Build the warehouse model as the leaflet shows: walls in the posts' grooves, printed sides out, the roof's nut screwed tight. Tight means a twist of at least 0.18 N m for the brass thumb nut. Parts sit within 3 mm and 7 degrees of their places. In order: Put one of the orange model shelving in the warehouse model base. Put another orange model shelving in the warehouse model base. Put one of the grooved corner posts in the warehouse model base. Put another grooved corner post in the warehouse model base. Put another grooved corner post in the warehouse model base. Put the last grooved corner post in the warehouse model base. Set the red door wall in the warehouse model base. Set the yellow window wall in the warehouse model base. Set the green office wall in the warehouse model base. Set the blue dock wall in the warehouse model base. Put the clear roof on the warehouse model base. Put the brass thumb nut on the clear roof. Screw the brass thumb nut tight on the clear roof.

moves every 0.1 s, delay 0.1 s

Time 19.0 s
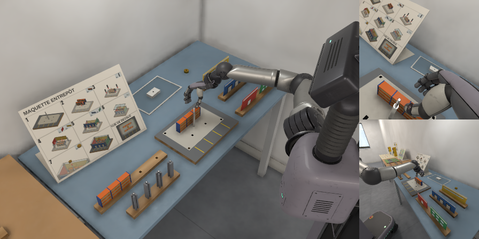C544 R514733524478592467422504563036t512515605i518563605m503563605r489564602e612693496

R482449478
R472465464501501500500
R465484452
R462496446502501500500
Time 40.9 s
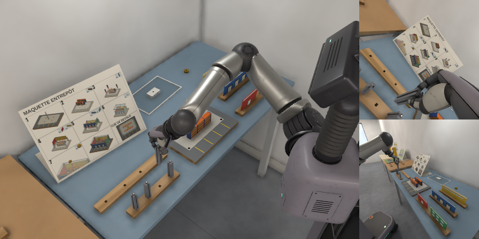C544 R484712444500600500424500565004t513527604i513551605m506537554r491535548e554651481

R525495562
R526503563
R525507563
R524508564
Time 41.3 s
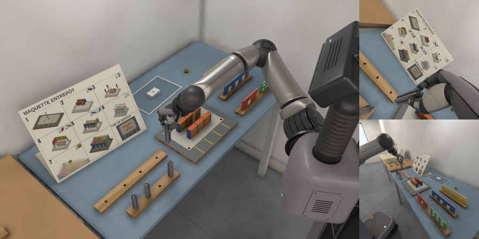C544 R492709464500600499424501565004t513527604i513551605m506538553r491535547e571657493

R523507565
R523506566
R523506566
R523505566
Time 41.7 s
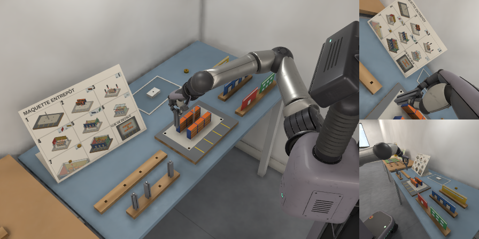C544 R499711486500600499424501565004t513527604i513551605m506538553r491535547e588669499

R523505566
R523504566
R523505566
R524504566
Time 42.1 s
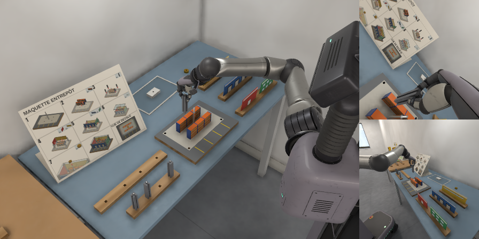C544 R507713508501600499424501565004t513527604i513551605m506538553r491535547e600681500

R525506566
R524510564
R522517562
R519531552
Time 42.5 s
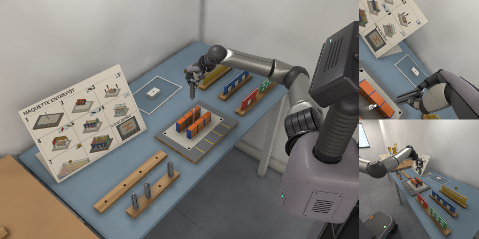C544 R516716533500600499424501565004t513527604i513551605m506538553r491535547e605688499

R516544541
R510552525
R505552513
R502543504
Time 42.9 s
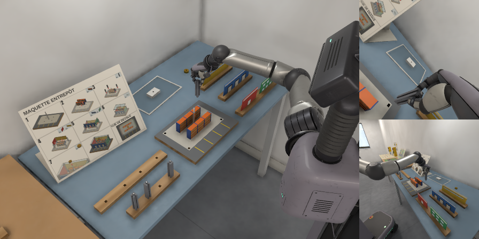C544 R521728546501600499424501565004t513527604i513551605m506538553r491535547e606689498

R501532500
R501518499
hold
R500502499
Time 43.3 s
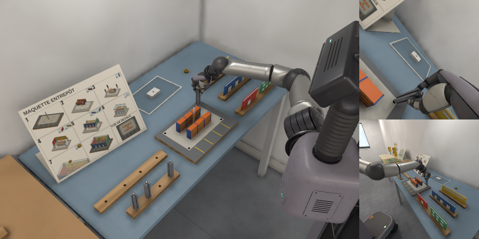C544 R521741547501600500424501566004t513527604i513551605m506538553r491535547e606689498

hold
hold
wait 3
R499499498
hold
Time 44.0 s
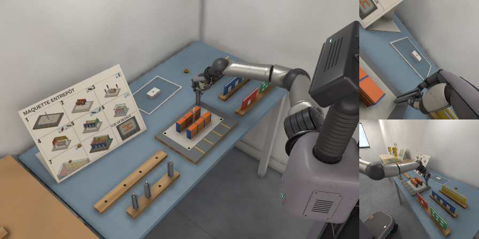C544 R521741547501600500424501566004t513527604i513551605m506538553r491535547e606689498

hold
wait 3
R501498500501501501500
R501498500501502501500
R501500500
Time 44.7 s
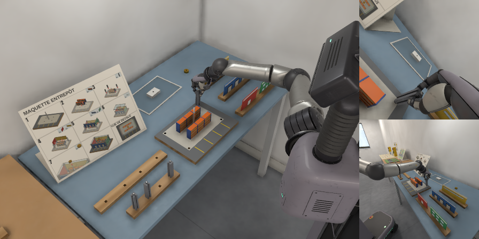C544 R521741547500600500425500566004t513527604i513551605m506538553r491535547e606689498

R501501499
R500503499
R500502499
R500502499
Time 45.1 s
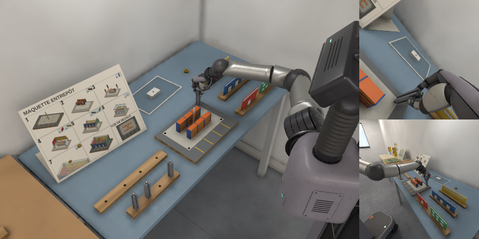C544 R521742547500600501426499567004t513527604i513551605m506538553r491535547e606690498

R500502499
R500503498
R500503499t502510497r500501499
R500503499
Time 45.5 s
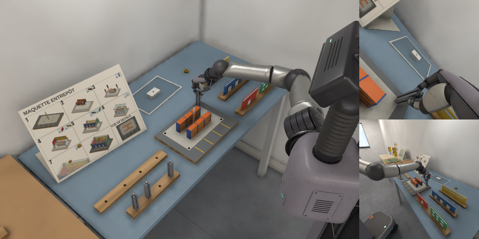C544 R521743547500600501426499567004t513527604i513551605m506538553r491535547e606690498

R500503499
R500503499
hold
hold
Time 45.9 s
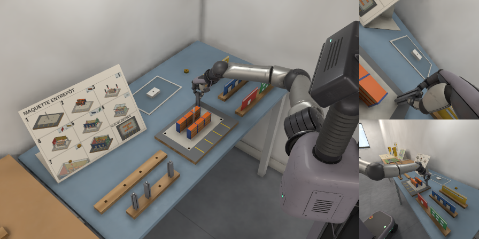C544 R521744547500600501426500567004t514528604i513551605m506538553r491536546e606690498

hold
Rt501507498i501493498
R500498499t500502499i500498499
R500497499t500499500i500501500
R500496499t500498500i500502500
R500495499t500497500i500503500
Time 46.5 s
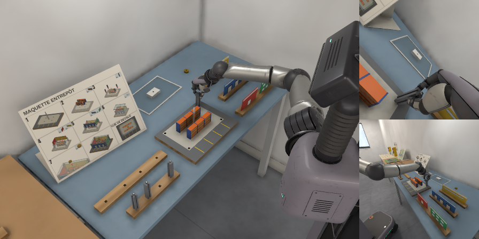C544 R521744547500600501426499567006t514526604i513552605m506538553r491536546e606690498

R500492499t500496500i500504500
R499482498t500489500i500511500m500498503r500499504
R498471496m500498506r500497505
R494460486t500493500m500499506r500498506
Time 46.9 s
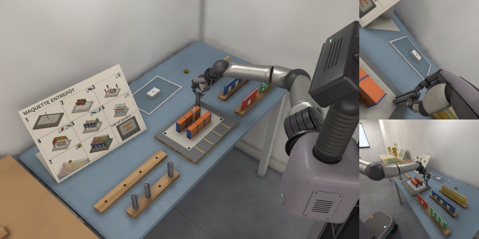C544 R521742547500600501426499567014t513521605i513558605m506537554r491536547e606690498

R490457473t499497500m500500505r500499505
R484465458m500501504r500500504
R480478447
R477491440
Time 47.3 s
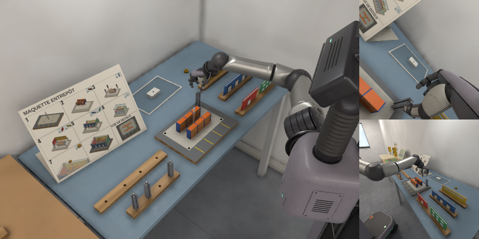C544 R518729540499600501426499567024t513514605i513564605m506536561r491534554e607690498

R475497437
R475500436
R475501435
R474502435499499500500
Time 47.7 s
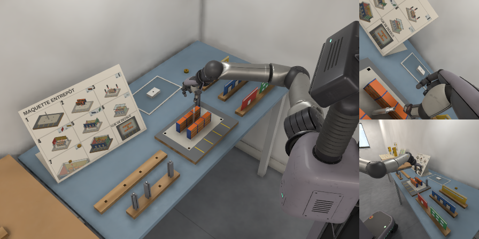C544 R510727520500600501426499567024t513514605i513565605m506537562r491534555e604686499

R473503434
R473504435
R474504435
R475504435
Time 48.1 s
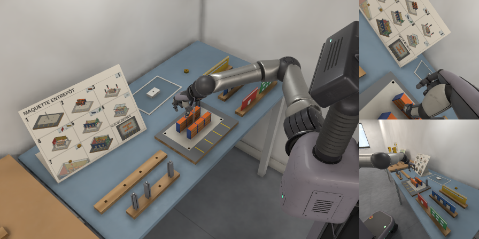C544 R502728499500600501425499566024t513514605i513565605m506537562r491534555e593676500

R475504434
R475503435
R474503436
R474502437500499500500e444480473
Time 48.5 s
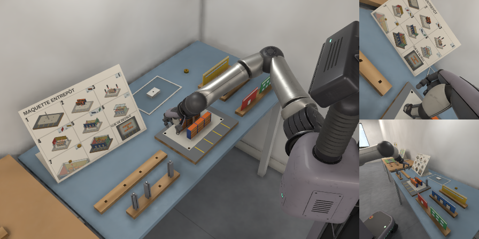C544 R493729477500600500425500566024t513514605i513565605m506537562r491534555e575664496

R474502436e445486469
R474502435e446490465
R474502435e448492460
R474502435e452495458
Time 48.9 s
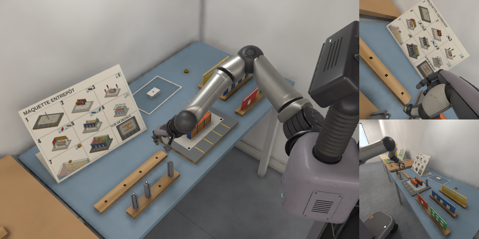C544 R484730457500600501425500566024t513514605i513565605m506537562r491534555e556658486

R475502437499500500500e456499456
R477504443e462503458
R481507452e469506463
R488512466
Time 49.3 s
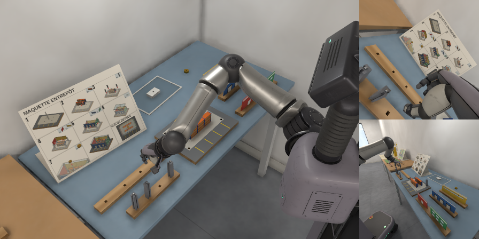C544 R475732434501600500425500566024t513514605i513565605m506537562r491534555e538658469

R494514480
R498511491
R500506497
hold
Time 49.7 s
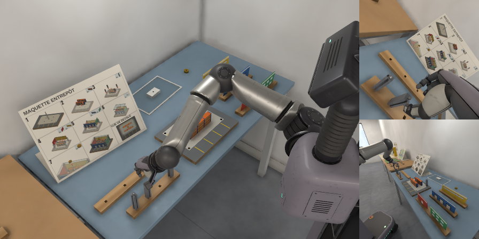C544 R472736427501600500425500566024t513514605i513565605m506537562r491534555e535660465

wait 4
R501499500
hold
hold
R501500499
hold
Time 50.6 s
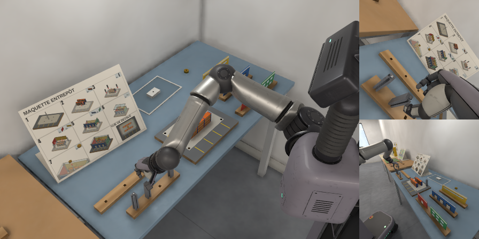C544 R472736427500600500425500566024t513514605i513565605m506537562r491534555e535660465

hold
R501509499t500506500i500496500
R502517499
R502522499t500505500i500496500
R502519499t500505500i500496500
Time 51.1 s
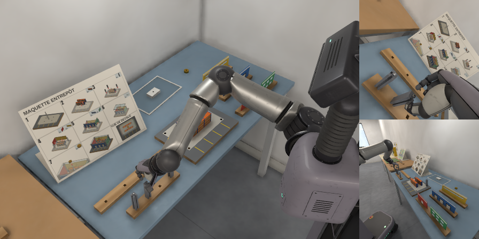C544 R472740427500600500425500566018t513518605i513561605m506537562r491534555e534661464

R501513499t500504500i500496500
R501508499t500505500i500496500
Rt500504500i500496500
Rt500504500i500496500
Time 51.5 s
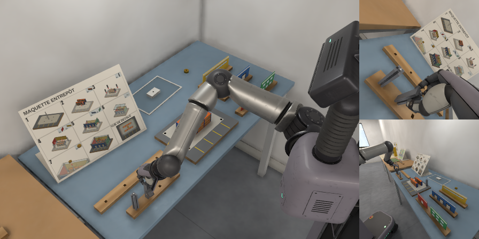C544 R473744427500600500425500566011t513524605i513557605m506537562r491534555e533664463

Rt500505500i500496500
Rt500505500i500496500
Rt500505500i500496500
R500498499t500503499i500496499
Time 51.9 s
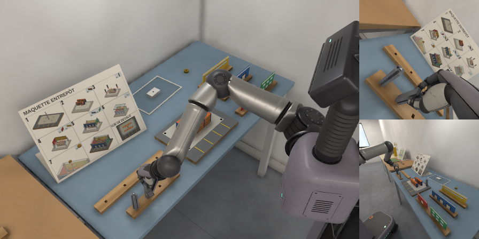C544 R473745427500600500425500566005t513527605i513553606m506537562r491534555e533664463

R500493499t500507497i501492497m500500498r500500498
R501487501t501510496i502490496m500500497
R502478506i501492497r500500497e509491511
R504473515t501511497i501491498m500500497
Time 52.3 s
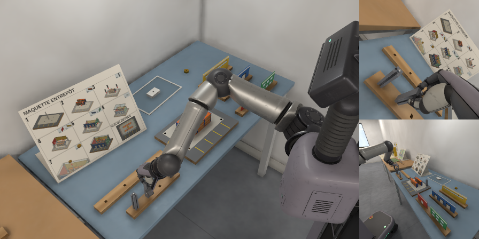C544 R473742427500600500425500566004t513528604i513552605m506537560r491534553e533663463

R506477532r500500498
R509484548i502490497m500500497r500500498
R511492559
R511496564m500500497r500500498e537503541
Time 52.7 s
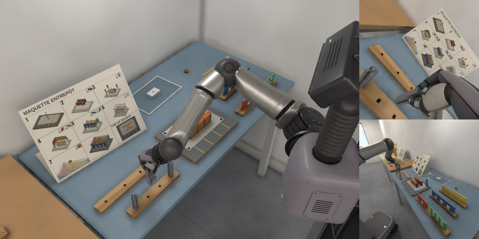C544 R475735439500600500425500566003t513529604i513552605m506537557r491534551e539659471

R512498566
R512498567m500500498r500501498
R512498567
R511498566m500501498r500501498
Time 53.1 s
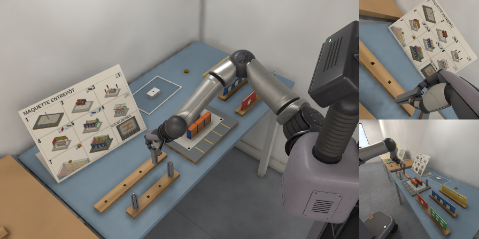C544 R478735461500600500425501566003t513529604i514552605m506537554r491534549e552660484

R511498566
R511498567e538513522
R512499567
R512500566
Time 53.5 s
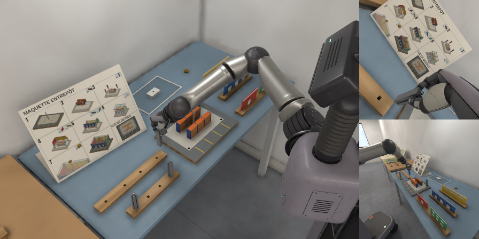C544 R482734483500600499425501566004t513529604i514552605m506538552r491535547e565663492

R510504559501499500500
R508508549
R505514532
R503517517
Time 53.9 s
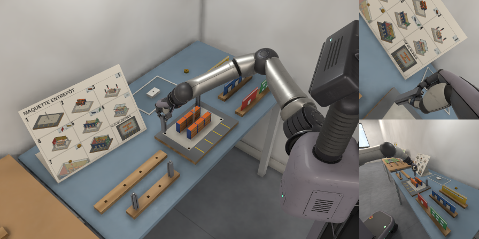C544 R485736503500600500424500565004t513529604i514552605m506538552r491535547e574667497

R502514506
hold
hold
hold
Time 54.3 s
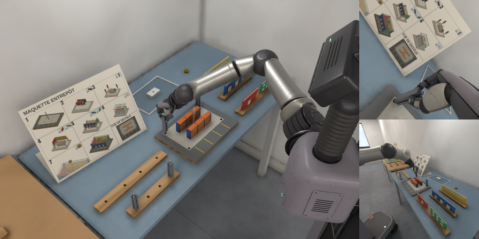C544 R486741506500600500424500565004t513529604i514552605m506538552r491535547e574668497

hold
R500500498501501501500
R501501497502503501500
R501502497502503502500
R501502497
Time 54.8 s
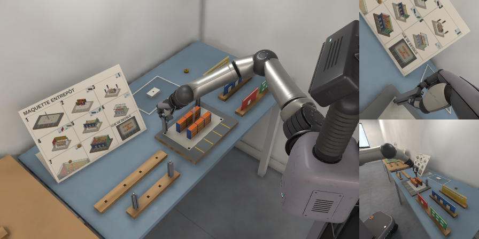C544 R486741505500600501425499566004t513529604i514552605m506538552r491535547e574669497

R501502498501501501500
R501502499
R500502499
R500502499
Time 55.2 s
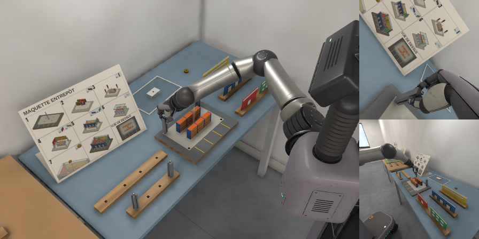C544 R486742505499600502426497567004t513529604i514552605m506538552r491535547e573669497

R500503498
R500503499
R500503499
R500502499
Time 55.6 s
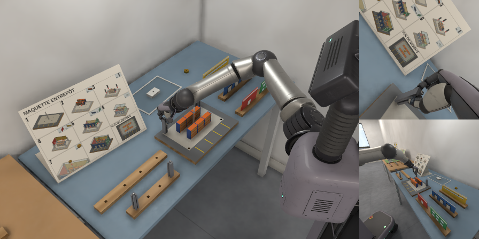C544 R486743505499600502426497567004t513529604i514552605m506538552r491535547e573669497

R500502499t502510497i501490497r500501500
R500503499
hold
hold
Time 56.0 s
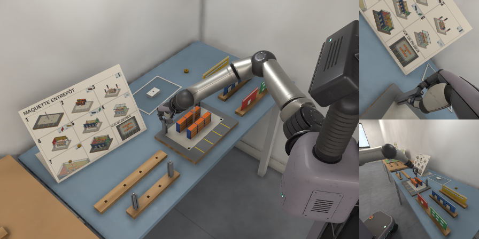C544 R486745505499600502426497567004t513529604i513552605m506538552r491536547e572669496

hold
Rt501508498i501493498
R501499499t500503499i500497499
R501498499t500499500i500501500
R501497499t500498500i500502500
R500495500t500497500i500503500
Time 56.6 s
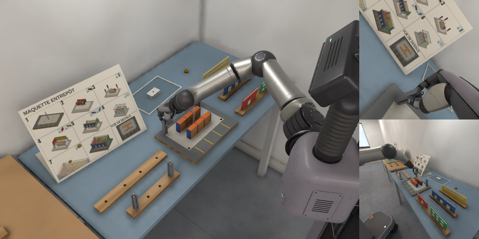C544 R486745505499600502426497567005t513528605i513553605m506538552r491536547e572669497

R500491499t500496500i500504500
R500481499t500488500i500511500m500499504r500499504
R501470496i500508500m500498506r500498505
R499460487m500499507r500498506
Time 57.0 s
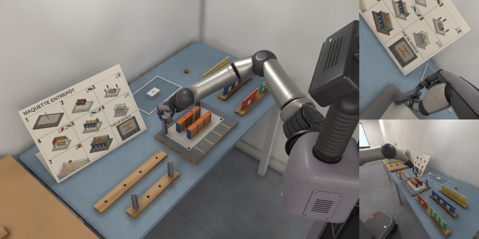C544 R486742505499600503426497567014t513522605i513559605m506538553r491536548e573669497

R495456476m499500505r500499504e503490499
R490465459i500501500m499500504r500500503
R487478447499500499500
R485492438
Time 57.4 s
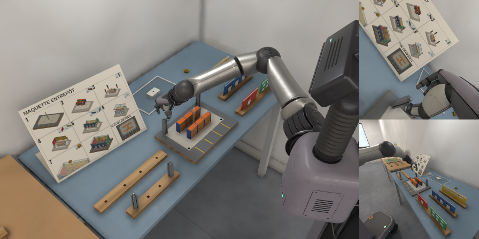C544 R484729499498600502426497567023t513515605i513564605m505536561r491534554e574665496

R483500435499499499500r500500501
R483503433
R483504434e459491475
R483503434e459493472
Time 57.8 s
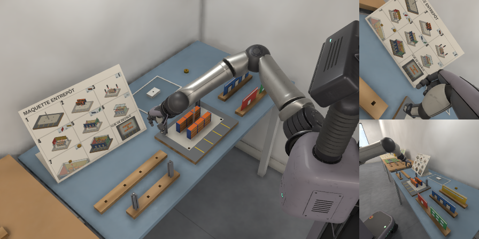C544 R479728478499600502426498567024t513514605i513565605m505536562r491534555e563660491

R483504434e459495469
R483504434499499500500e460496466
R484504434e462497464
R485503435e464500462
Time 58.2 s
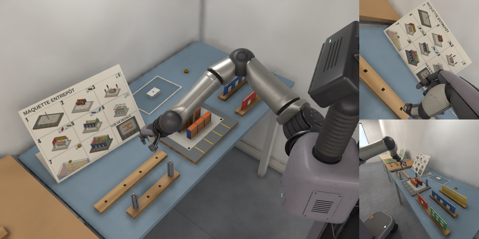C544 R472729454500600501425499567024t513514605i513565605m505536562r491534556e546657478

R485503436499499499500e466502460
R484503435e467505457
R483504436
R486507441
